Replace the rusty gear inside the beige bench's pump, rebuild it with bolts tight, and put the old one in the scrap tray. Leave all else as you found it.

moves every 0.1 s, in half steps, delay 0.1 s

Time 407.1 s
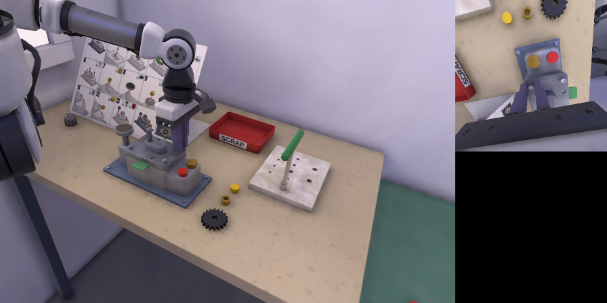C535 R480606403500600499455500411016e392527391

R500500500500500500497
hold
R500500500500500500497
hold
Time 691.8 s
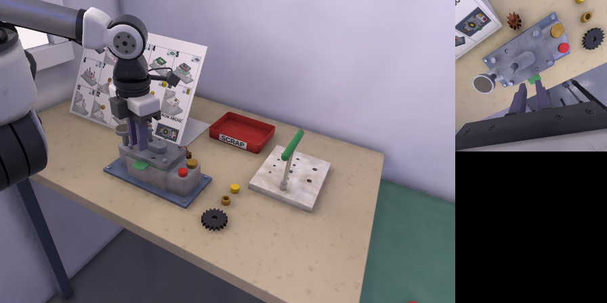C535 R458599392500600500579500439019e373521371

R489502512500392500500
R488502515500390500500e490514495
R488502515500390500500e486524497
R486504516500392500500
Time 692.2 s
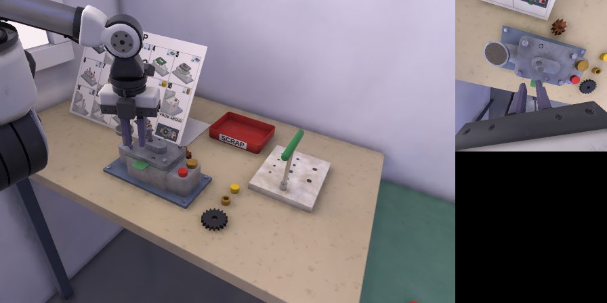C535 R456599395500600500599500510019e372519369

R486502516500392500500
R488502515500392500500
R488502515500392500500e499490494
R488504515500394500500e492520498
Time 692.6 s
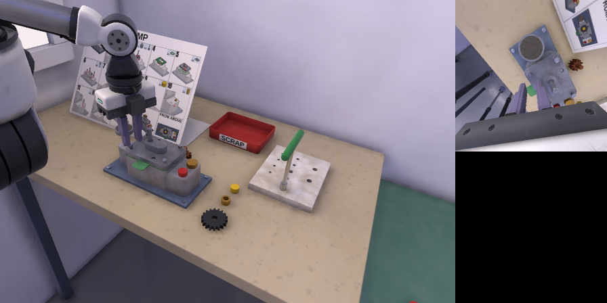C535 R453600398500600500564500576019e371518367

R489508512500404500500
R494514509500438500500e496514500
R496518505
R498516501
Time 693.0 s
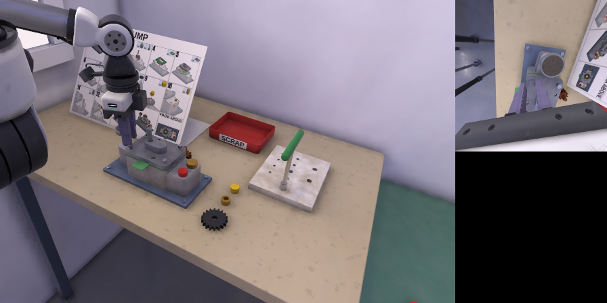C535 R451602400500600500507500600019e370520367

R498512501
R500508500
R502506499
R501504497
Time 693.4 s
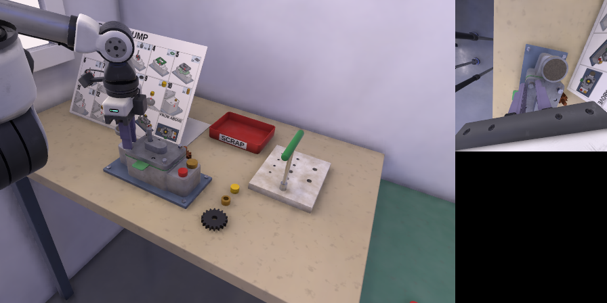C535 R451604401501600500505500600019e370522367

R499504498
hold
R500504500
hold
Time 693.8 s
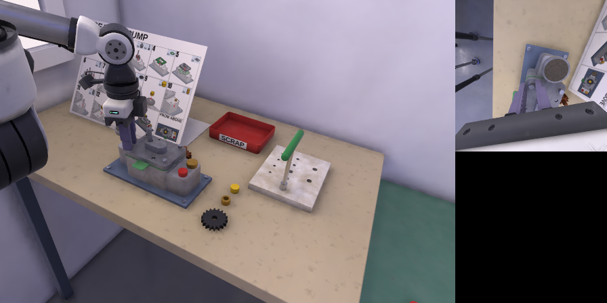C535 R451605400500600500505500600019e370522368

hold
hold
R499500503
R499500503500500500489
hold
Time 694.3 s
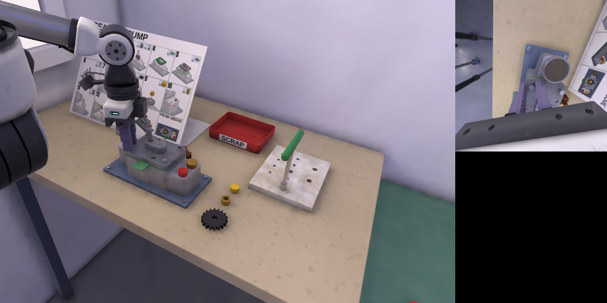C535 R451606400500600500505500600019e370523368

hold
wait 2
R501502502
R501502502501504502500
R500504500500526500500
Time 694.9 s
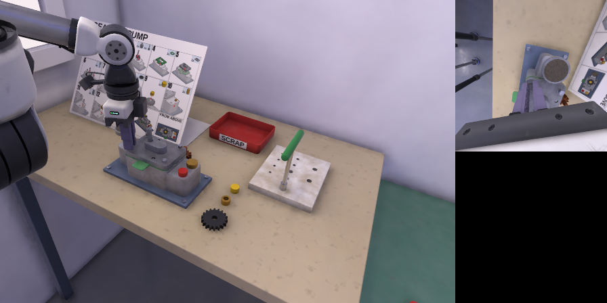C535 R451606400500600500505500600009e370523368

R500504500500554500500
R500504500500582500500
R501502502500602500500
R502502499500612500500
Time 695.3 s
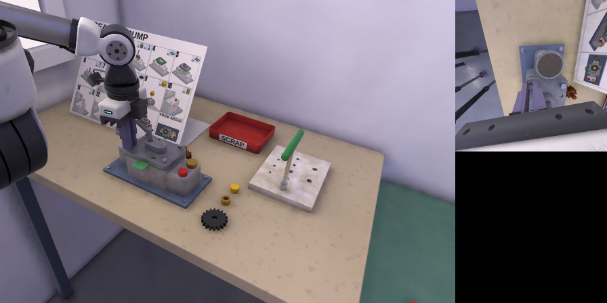C535 R451606401500600500537500593009e370523368

R502502499500614500500e494522501
R502502499500614500500
R502504499499612498500
R502504499500612500500
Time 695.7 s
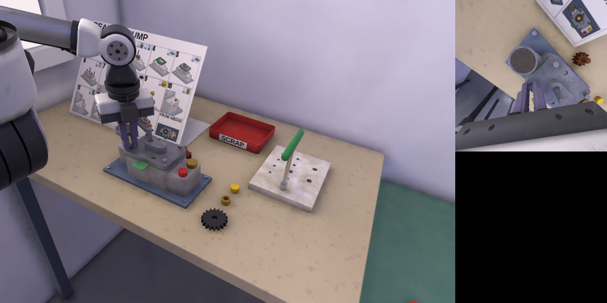C535 R451606401499600500588500548009e369527368

R500504500500612500500
R500504500500614500500
R500504500499614498500
R498504501499612498500
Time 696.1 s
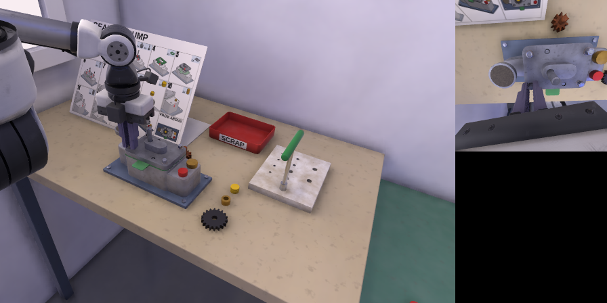C535 R451606401499600500592501462009e369529369

R498502501500612500500
R498502501500612500500e497516499
R498502501500614500500
R498502501500612500500
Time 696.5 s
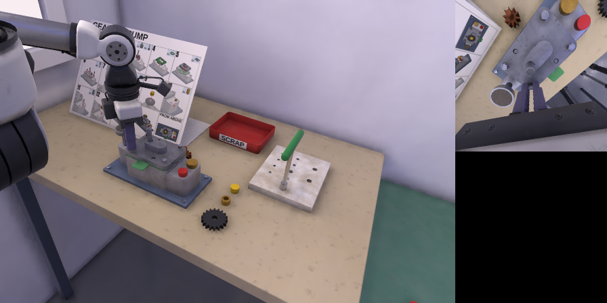C535 R451606401500600500537500407009e368531368

R498502501501612502500
R499502503501612502500
R499502503500614500500
R499502503500612500500
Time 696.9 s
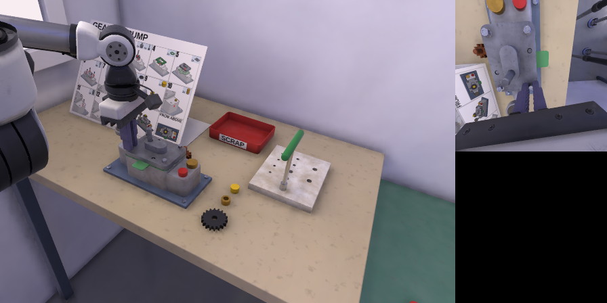C535 R451606401500600500469500405009e368533368

R499500503500612500500
R499502503502612499500
R499502503502612499500
R499502503503612501500
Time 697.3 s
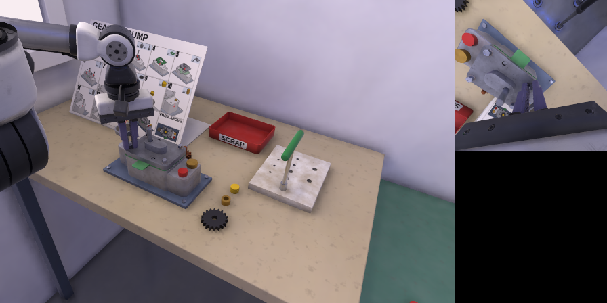C535 R451606400500600499407500464009e367535368

R498502501501610502500e498512501
R498502501500596500500
R498500501500574500500
R498500501500542500500
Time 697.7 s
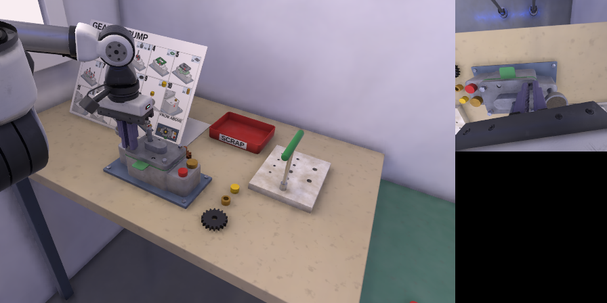C535 R451606400500600500405500531009e367537368

R498500501500516500500
hold
hold
R500500500500500500507
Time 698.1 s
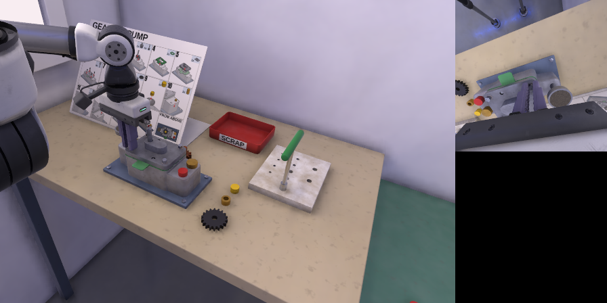C535 R451606400500600500416501555009e367537368

hold
hold
hold
hold
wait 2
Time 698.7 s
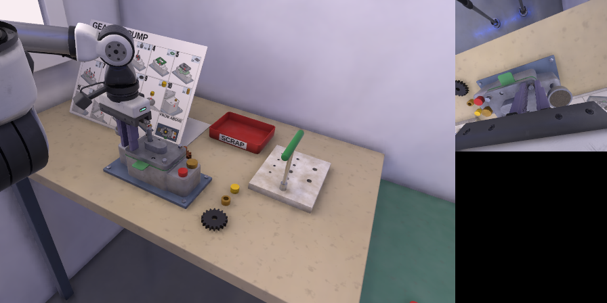C535 R451606400500600500416501555016e367537368

hold
R500500500500496500500
R500500500500474500500
R501500502500446500500
R501500502500418500500
R501500502501398502500
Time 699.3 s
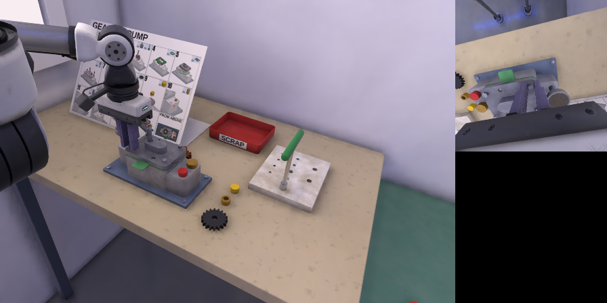C535 R451606401500600500408501539016e367537368

R500500500501390502500
R499500498500388500500e500498500
R499500498499388498500
R500500500500386500500
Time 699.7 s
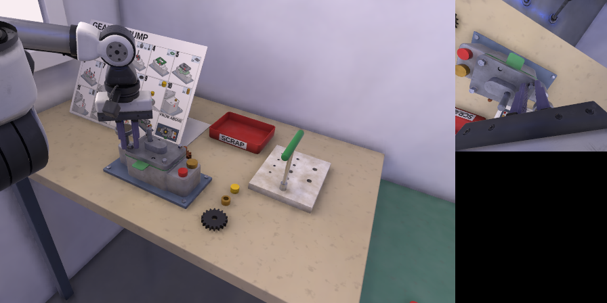C535 R451606401500600500406500466016e367535368

R501502502500386500500
R501500502500388500500
R501500502500388500500
R500500500500388500500
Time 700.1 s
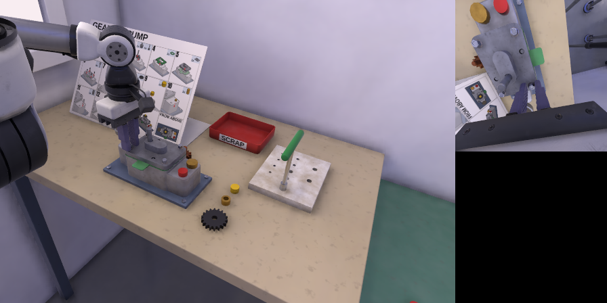C535 R451606401500600500458500409016e368533368

R500500500500388500500
R500500500500388500500
R502500499500386500500
R501500497500386500500e501496497
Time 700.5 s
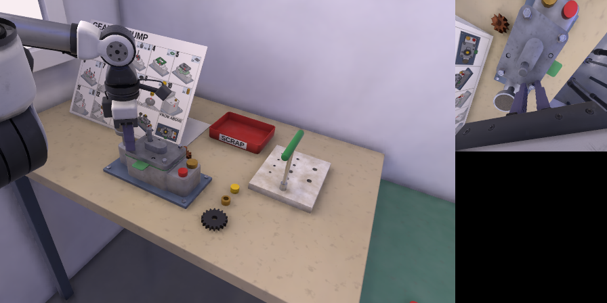C535 R451606401500600500535500406016e368531369

R499500498500388500500
R499500498500388500500
R500500500501388502500
R500500500500388500500
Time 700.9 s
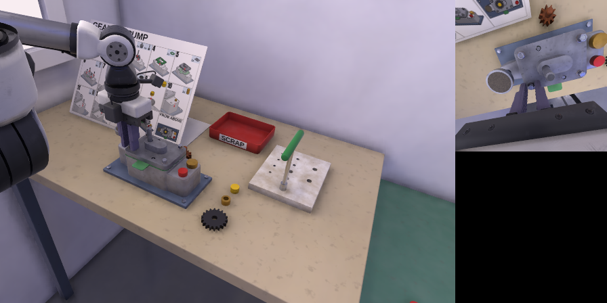C535 R451606400500600500592500460016e368529368

R501500502500388500500e500492500
R498500501500386500500
R500500500500386500500
R500500500500388500500
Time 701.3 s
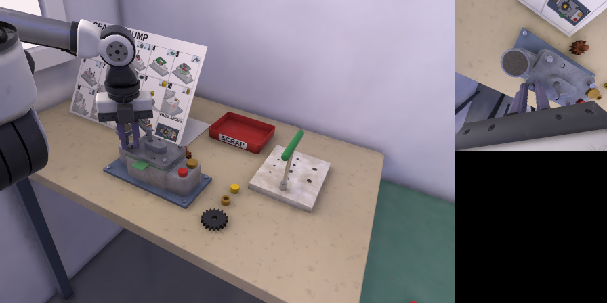C535 R451606401500600500593500537016e369527368

R500498500500388500500
R500500500500390500500e503488501
R500500500500404500500
R500500500500426500500
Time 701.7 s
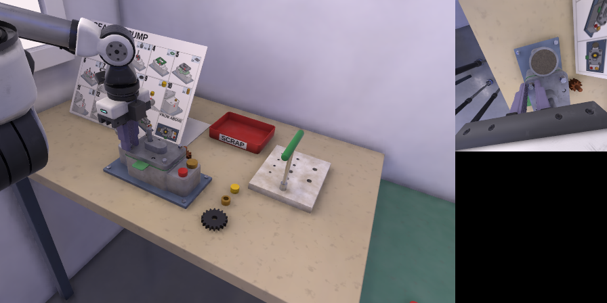C535 R451606401500600500539500592016e370524368

R500500500500458500500
R500500500500484500500
hold
hold
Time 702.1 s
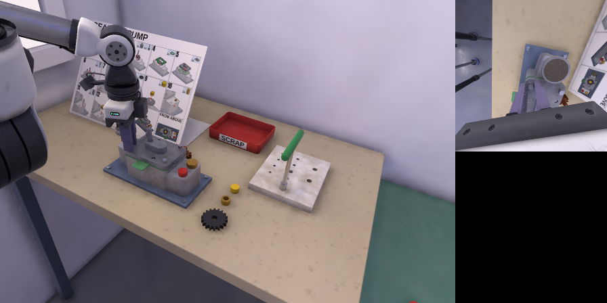C535 R451606401500600500505500600016e370523368

R500500500500500500492
hold
hold
hold
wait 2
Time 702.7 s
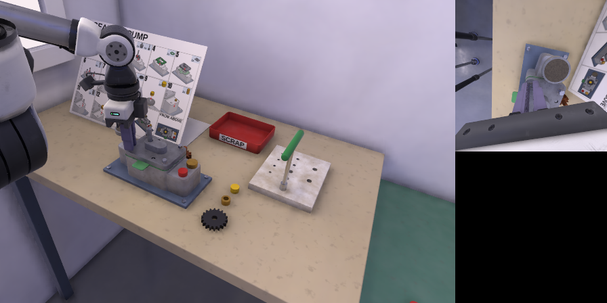C535 R451606400500600500505500600009e370523368

hold
R500502500500500500497
R500502500500504500500
R500502500500526500500
R500502500500554500500
R500502500500584500500
R500502500500602500500e497518502
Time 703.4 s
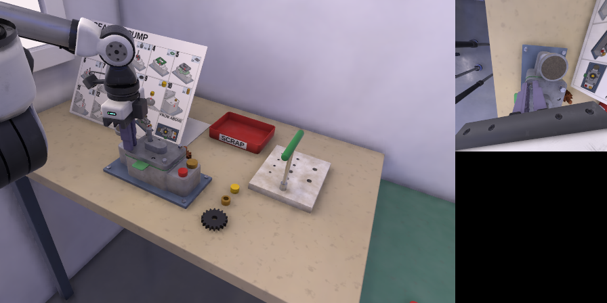C535 R451606400500600500522500597009e370523368

R500502500500612500500
R500502500500614500500
R500502500500614500500
R498502501500614500500
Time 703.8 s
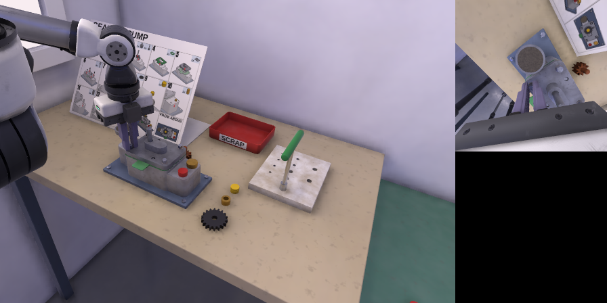C535 R451606400500600500582500557009e369526368

R498502501500614500500e496518500
R498502501500614500500
R500502500500614500500
R500502500500614500500
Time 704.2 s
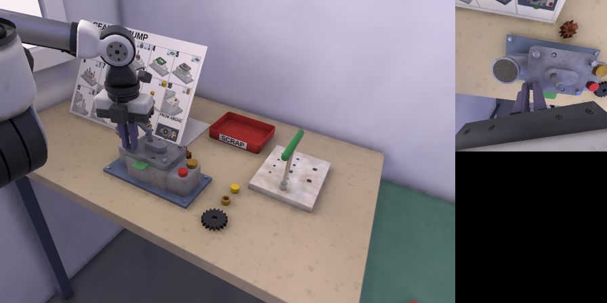C535 R451606401500600500598500481009e369529368

R500502500500614500500
R500500500500612500500e497514499
R500500500500612500500
R501502502500614500500
